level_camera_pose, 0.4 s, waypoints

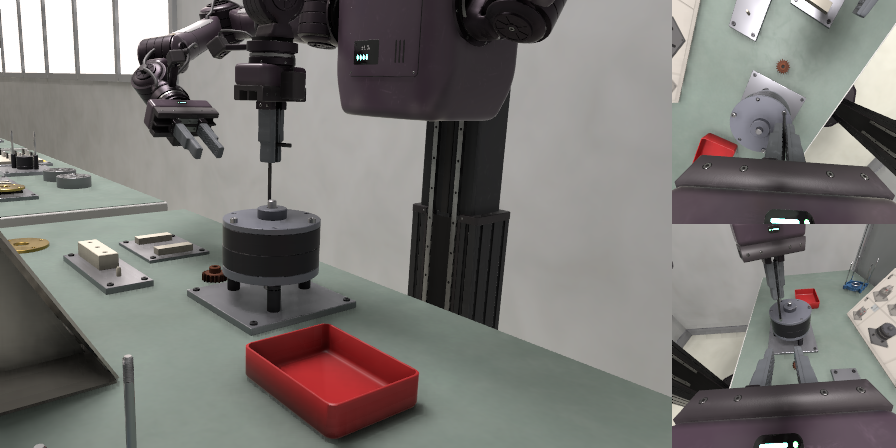R -205 102 962, 58 47 -67, -75 0 -66, 28. L -89 92 842, 0 100 0, 46 0 89, 5. Base. Camera 293, 1 22 98, 100 -4 0
R449526491558547433425500434028 L478523460500600500546500589005 B500500500

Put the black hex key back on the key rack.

R449526490 L478524460500600500583500556000
